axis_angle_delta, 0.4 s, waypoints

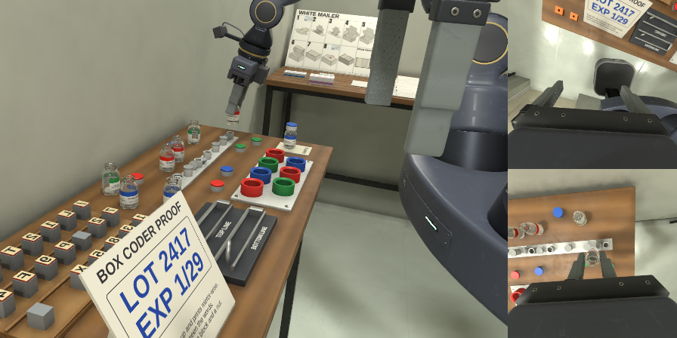R 488 -380 94, 25 -7 -97, -24 -97 0, 28. L 328 292 282, 0 0 -100, 0 -100 0, 110. Camera 425 597 353, 0 -92 -38, -100 -4 9

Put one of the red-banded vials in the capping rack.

right position: -8.1 6.4 -0.2; rotation: 0.32 0.93 0.16 0.2; gripper: 2.5
left position: 0.0 0.0 0.0; rotation: -0.34 -0.94 -0.01 0.1
